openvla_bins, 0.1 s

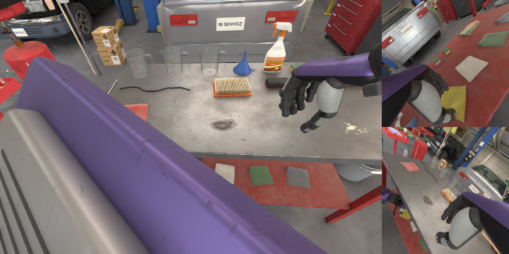R 334 -30 563, 6 66 75, -34 -69 64, 48, tips 26 45 218, 37 119 220, 7 119 219, -22 120 213, -48 124 191. L 28 330 1213, 5 66 75, -37 71 -60, 72, tips 26 -33 218, 37 -131 220, 7 -131 219, -22 -132 213, -48 -136 191. Camera 1506, -6 -66 -75

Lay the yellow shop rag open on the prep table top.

128 128 128 128 128 128 73 128 128 128 128 128 128 128 128 128 128 128 128 128 128 128 128 131 131 128 125 124 109 128 128 128 128 128 128 128 128 128 128 128 128 128 128 128
